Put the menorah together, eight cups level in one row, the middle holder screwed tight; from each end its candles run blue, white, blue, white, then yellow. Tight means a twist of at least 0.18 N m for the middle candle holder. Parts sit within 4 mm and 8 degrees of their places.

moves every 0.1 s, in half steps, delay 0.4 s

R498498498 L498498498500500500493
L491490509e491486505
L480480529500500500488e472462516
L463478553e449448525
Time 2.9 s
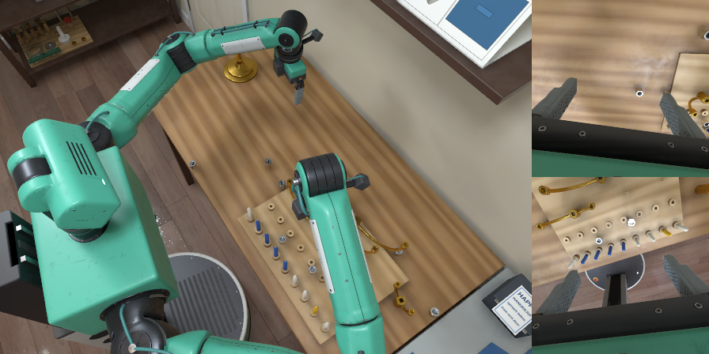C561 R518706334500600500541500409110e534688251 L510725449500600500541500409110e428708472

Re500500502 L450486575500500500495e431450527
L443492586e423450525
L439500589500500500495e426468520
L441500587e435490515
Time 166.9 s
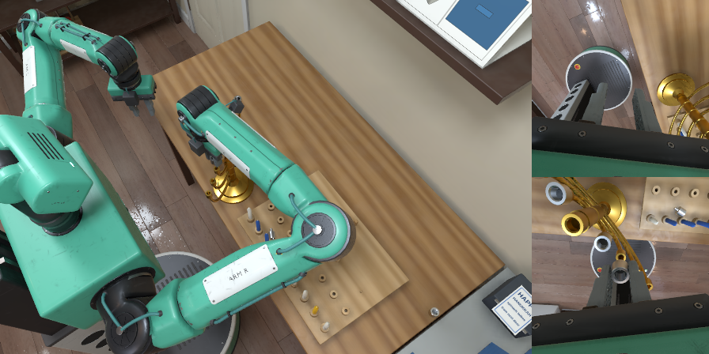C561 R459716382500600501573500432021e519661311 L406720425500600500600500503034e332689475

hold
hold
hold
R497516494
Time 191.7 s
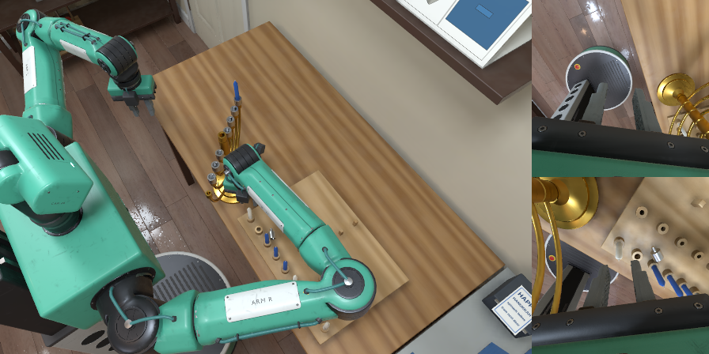C561 R479755369500600500597500477028e531691292 L406720425500600500600500503034e332689475

R499542496
R499552496
R497550496
R497540496
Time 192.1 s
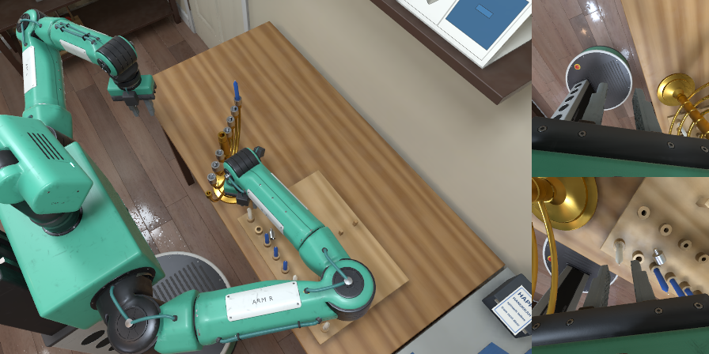C561 R479759368500600500597500477028e531692293 L406720425500600500600500503034e332689475

R497526496
R498510498
R500502498
hold
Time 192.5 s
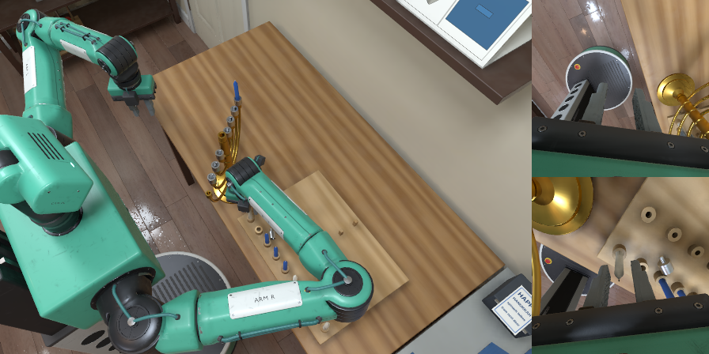C561 R479769368500600499597500477028e532699293 L406720425500600500600500503034e332689475

R499498496500500500472
hold
hold
hold
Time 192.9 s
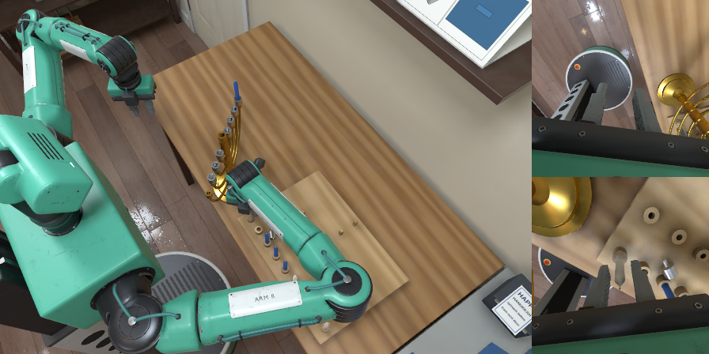C561 R479770368500600500597500477028e532700294 L406720425500600500600500503034e332689475

hold
hold
R499476496
R499450496
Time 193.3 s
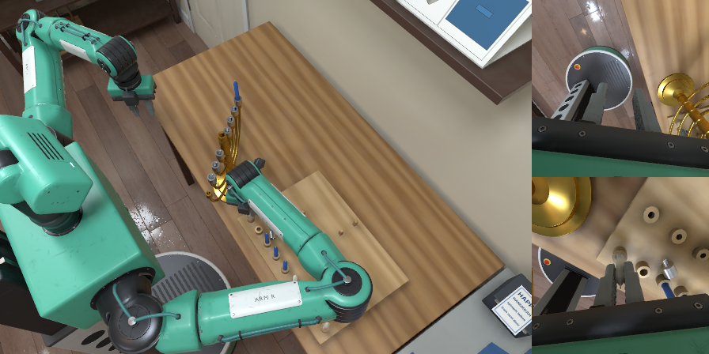C561 R479770368500600500597500477010e532700294 L406720425500600500600500503034e332689475

R500430498
R500418502e498450498
R506408517e495446507
R512404533e492452517
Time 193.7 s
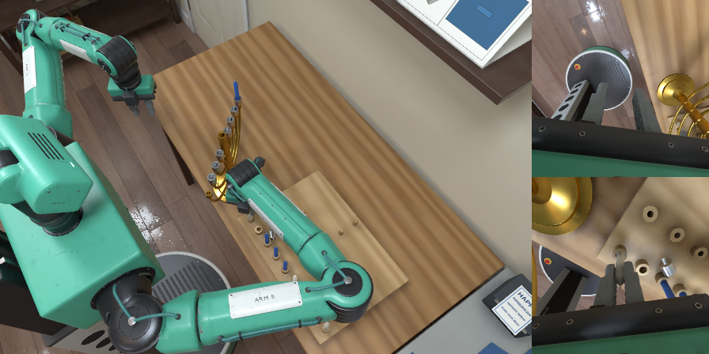C561 R479763368500600500597500477010e532697293 L406720425500600500600500503034e332689475

R521408548e490458528
R526416561e487458536
R528426573e482464549
R525432581e478470561
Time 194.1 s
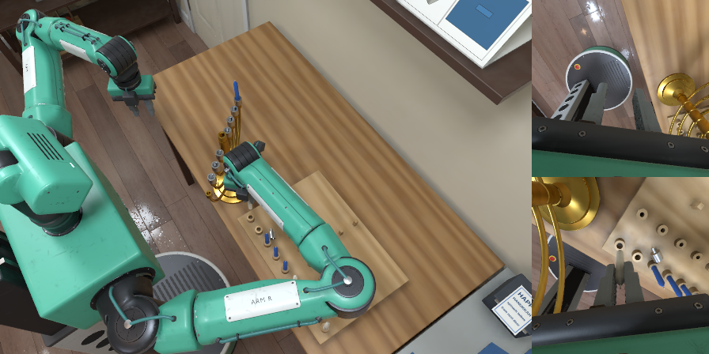C561 R480746372500600500597500477010e531686294 L406720425500600500600500503034e332689475

R517436582e475472566
R505436584e469470569
R491434582
R477434582
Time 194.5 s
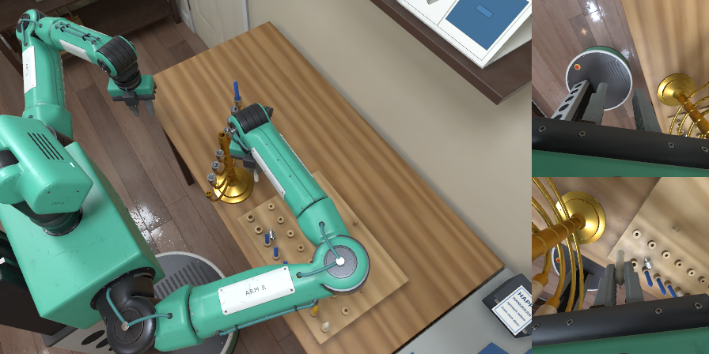C561 R487727390500600499597500477010e527678305 L406720425500600500600500503034e332689475

R462434576
R453438569
R449442567
R446452566
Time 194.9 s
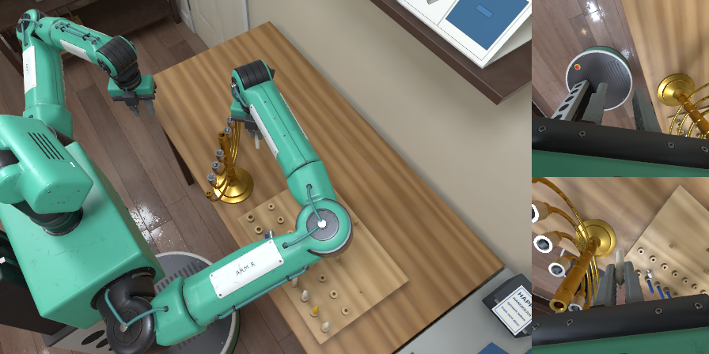C561 R485715407500600499597500477010e518671321 L406720425500600500600500503034e332689475

R457474552
R470498534
R488504514
hold
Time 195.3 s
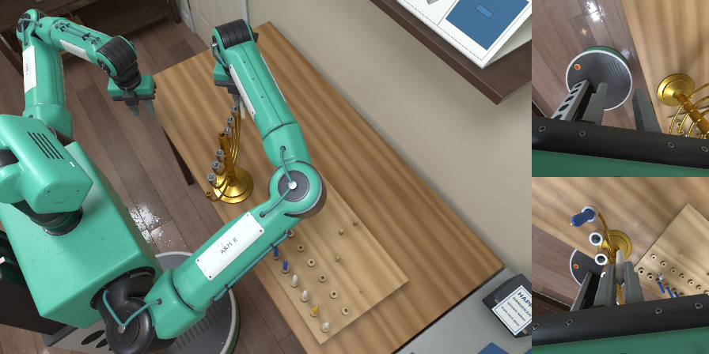C561 R474702423500600499597500477010e505664337 L406720425500600500600500503034e332689475

hold
hold
hold
hold
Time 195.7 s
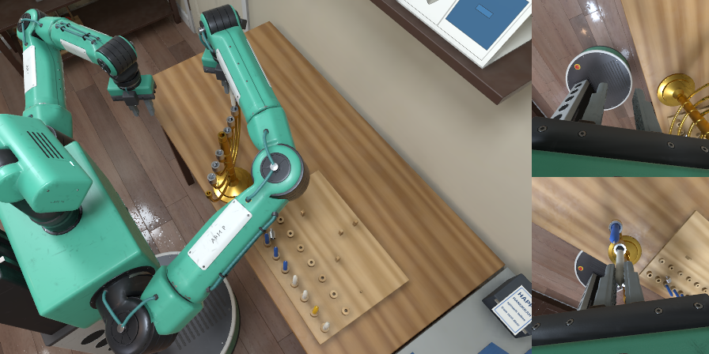C561 R470702428500600500597500477010e501664342 L406720425500600500600500503034e332689475

R497514496
R497530494e506512501
R497534494e506512501
R497528496
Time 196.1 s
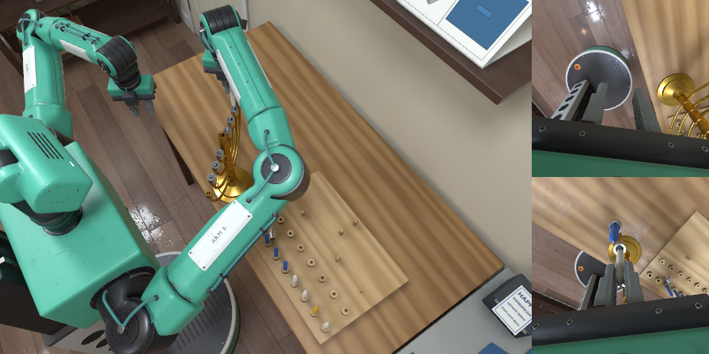C561 R470702428500600500597500477010e501664342 L406720425500600500600500503034e332689475

R497514496
R499502496
hold
R499498496
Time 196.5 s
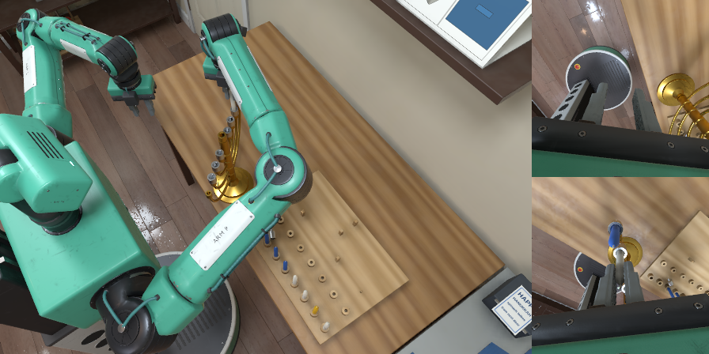C561 R470709428500600500597500477010e503667342 L406720425500600500600500503034e332688475

hold
hold
hold
R499498494
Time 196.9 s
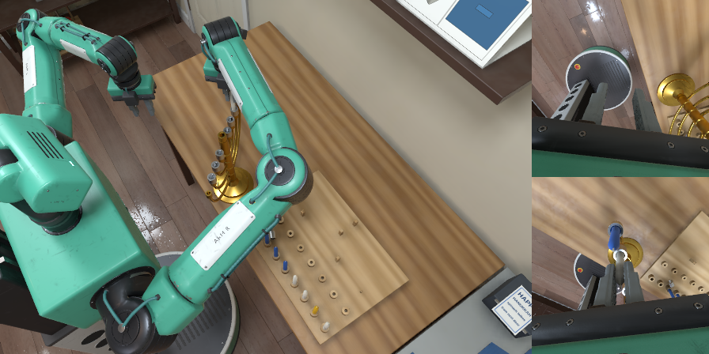C561 R470710428500600500597500477010e503667342 L406720425500600500600500503034e332688475

hold
hold
R499504496
R497508496500500500514
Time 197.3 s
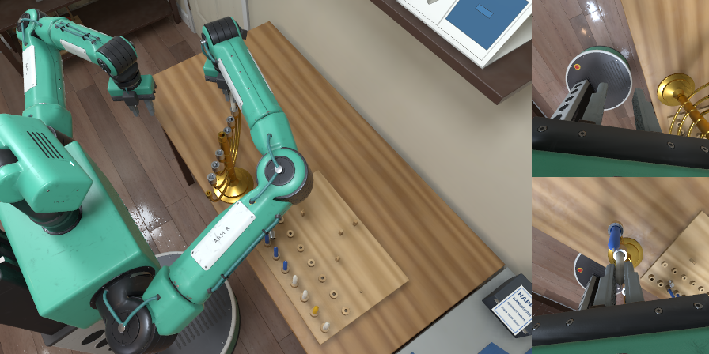C561 R470710428500600500597500477010e503667341 L406720425500600500600500503034e332688475

R497506496500500500513
hold
hold
R499494496
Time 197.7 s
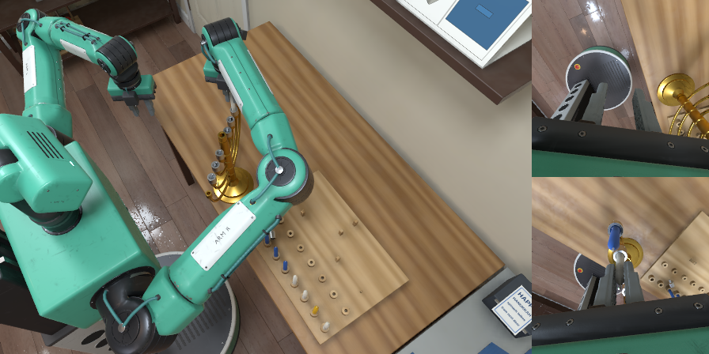C561 R469711428500600500597500477020e503667341 L406720425500600500600500503034e332688475

R499470496
R499444496
R499434496
R501440490500500502504
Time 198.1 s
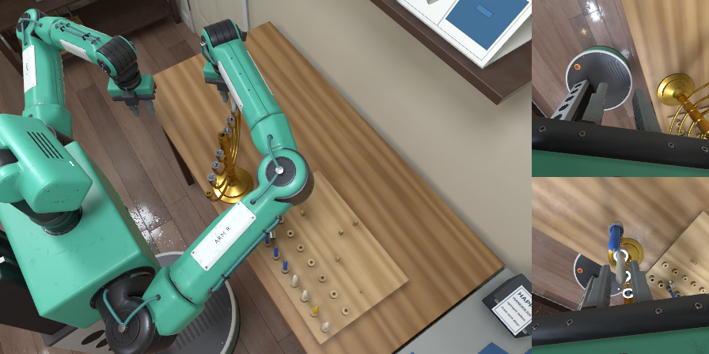C561 R469711428500600500597500477023e503668341 L406720425500600500600500503034e332688475

R507460463
R517480433
R525500412
R527514402e556504422
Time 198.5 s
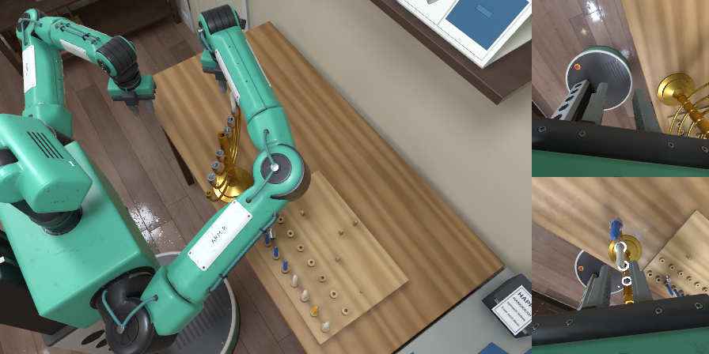C561 R469699427500600500597500477028e501662341 L406720425500600500600500503034e332688475

R525526400
R521534402
R524544406
R526550410
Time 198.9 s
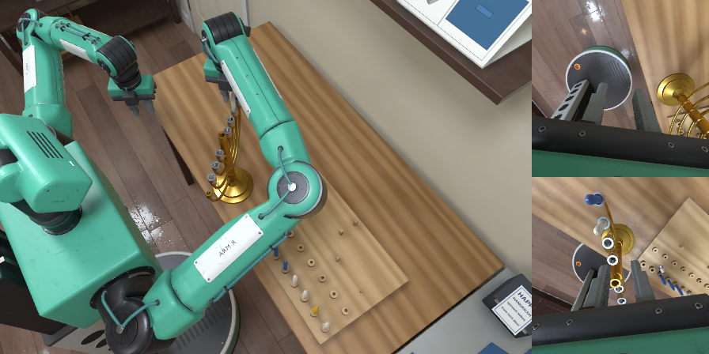C561 R474698410500600500597501477027e512661326 L406720425500600500600500503034e332688475

R525558412
R521564414e532534423
R517568419
R518568423
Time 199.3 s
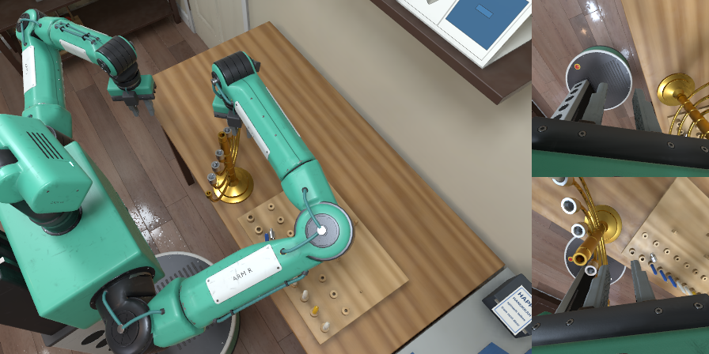C561 R480709388500600500597500477027e523667308 L406720425500600500600500503034e332689475

R518574427
R519578431
R517580433
R516580435e507544434
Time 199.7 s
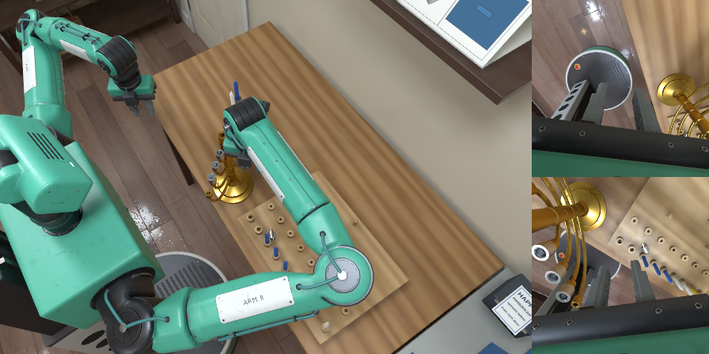C561 R484722372500600500597500477027e529676291 L406720425500600500600500503034e332689475

R516578437e503540435
R514576442e500540439
R510566454
R506550469
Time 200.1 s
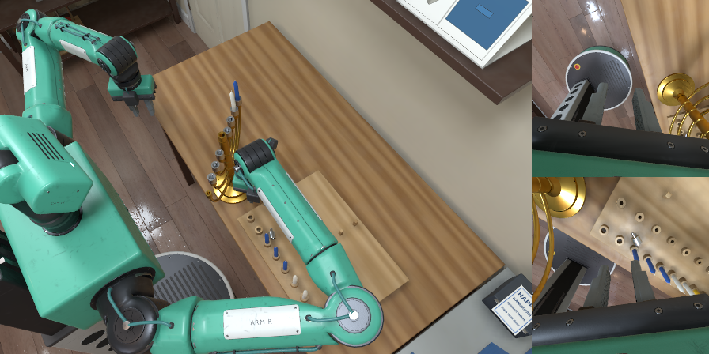C561 R488740358499600500597501477027e532686276 L406720425500600500600500503034e332689475

R502526484
hold
hold
hold
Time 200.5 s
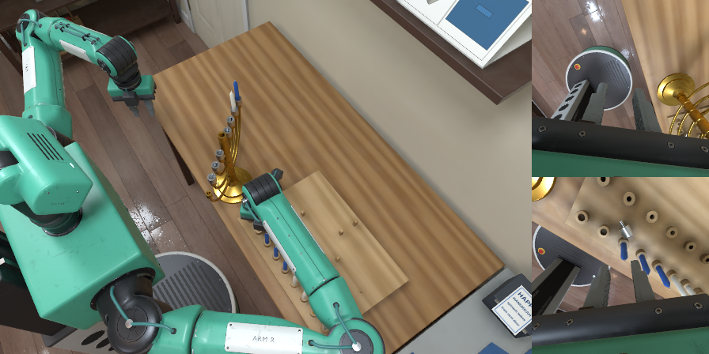C561 R491756348499600500597501477027e532694265 L406720425500600500600500503034e332689475

hold
hold
R500500500
hold
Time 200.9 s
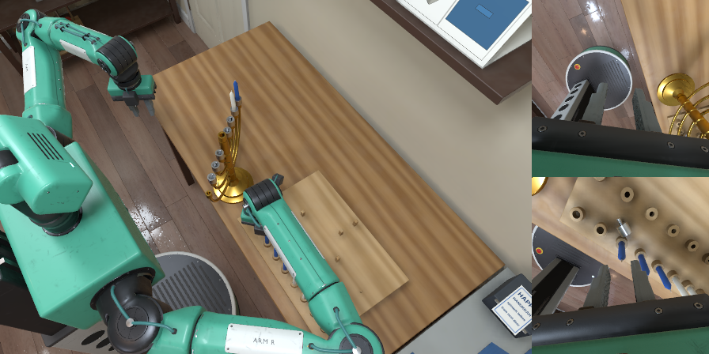C561 R491756348499600500597501477027e532695264 L406720425500600500600500503034e332689475

hold
R500498498
hold
hold
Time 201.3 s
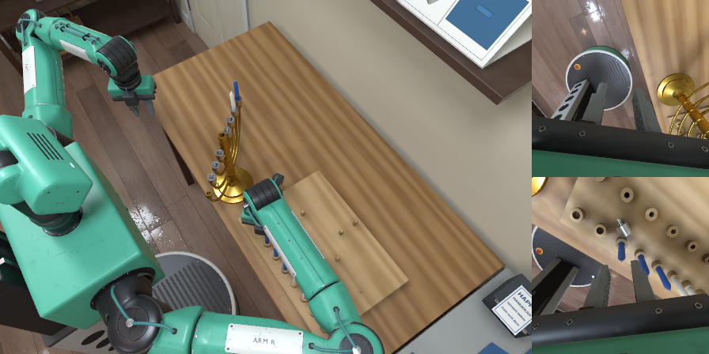C561 R491756348499600500597501477027e532695265 L406720425500600500600500503034e332689475

R500520498502500498500
R502542498
R502552498
R502550500
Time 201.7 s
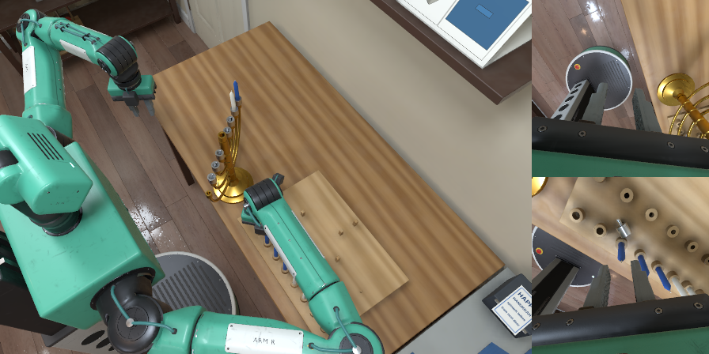C561 R491756348499600500597501477027e532695265 L406720425500600500600500503034e332689475

R500540498
R499526496
R500512498
hold
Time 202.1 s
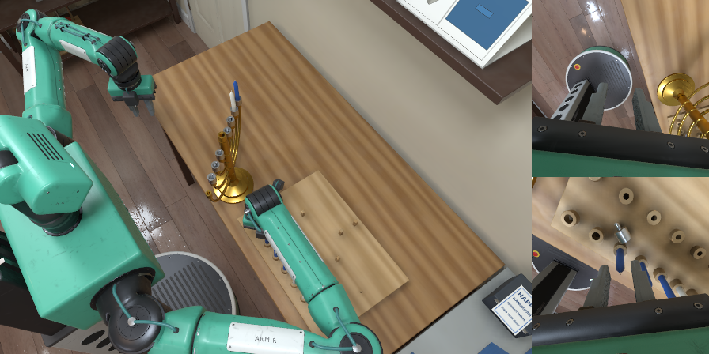C561 R492766348500600500597500477027e532701265 L406720425500600500600500503034e332689475

hold
R500498498500500500472
hold
hold
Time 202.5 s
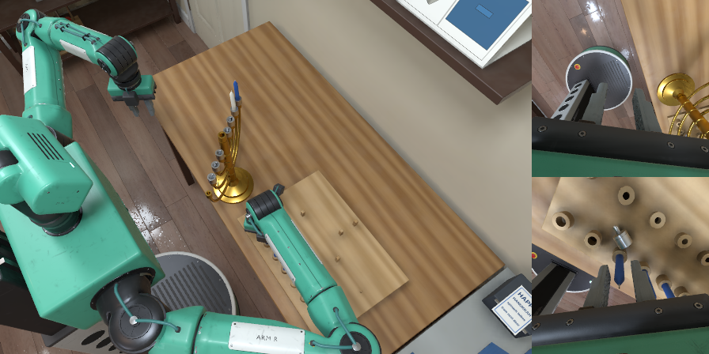C561 R492770348500600500597500477027e532703265 L406720425500600500600500503034e332689475

hold
hold
hold
R498478498
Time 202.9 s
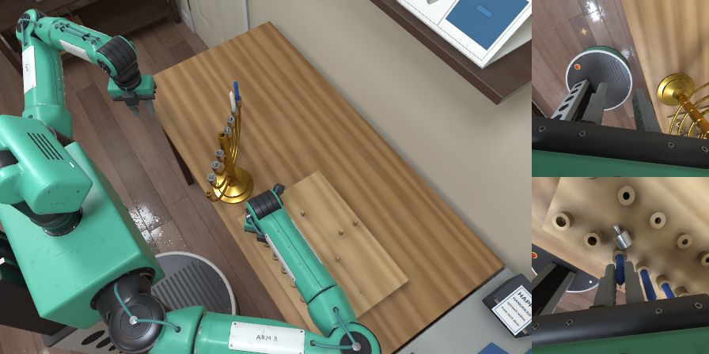C561 R492770348500600500597500477011e532703265 L406720425500600500600500503034e332689475

R498454500
R499440508e500466512
R501436522e501460526
R504430546
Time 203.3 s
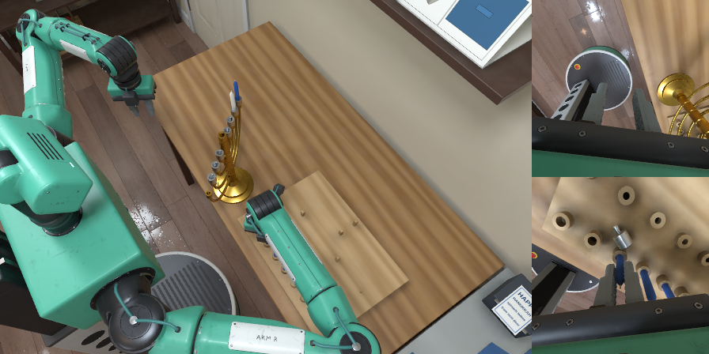C561 R492768348500600500597500477010e532702265 L406720425500600500600500503034e332689475

R507428566
R508430576
R506434578
R503436580
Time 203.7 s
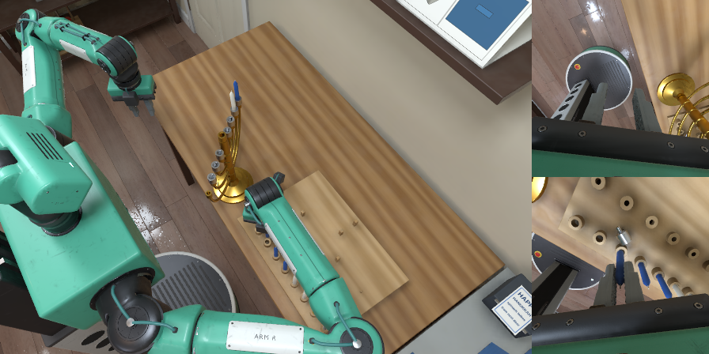C561 R492754354500600501597500477010e532694270 L406720425500600500600500503034e332688475

R501436583
R495434583
R487434580e478458578
R478432576502500498500
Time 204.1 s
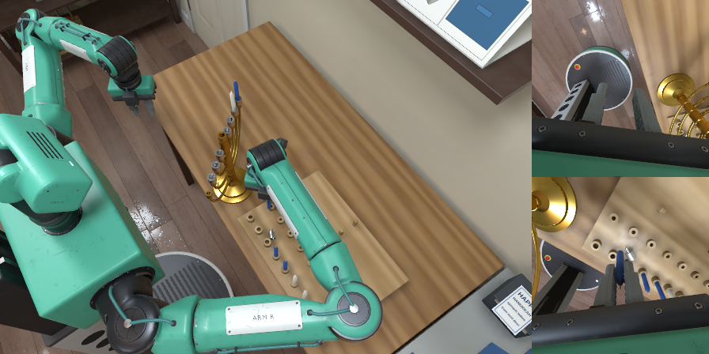C561 R494740371500600500597500477010e532687286 L406720425500600500600500503034e332688475

R469430573
R459432568
R452436565
R447440560
